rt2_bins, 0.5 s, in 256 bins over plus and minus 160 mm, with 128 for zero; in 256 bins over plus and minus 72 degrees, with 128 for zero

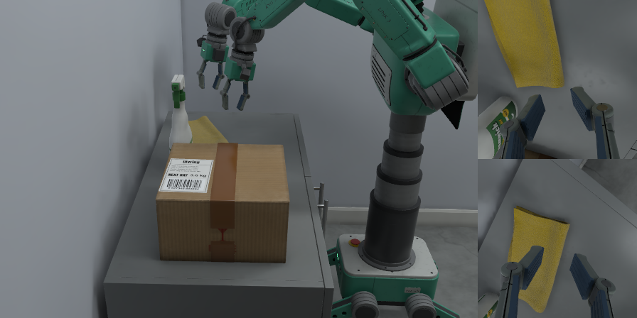R 624 -67 982, 17 8 -98, -89 -41 -19, 34. L 537 106 981, 17 7 -98, -89 -41 -18, 34. Camera 451 1534 1536, 4 -89 -45, -100 -5 1

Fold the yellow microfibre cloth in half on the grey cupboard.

0 112 94 131 124 136 128 180 93 137 131 126 135 128 181
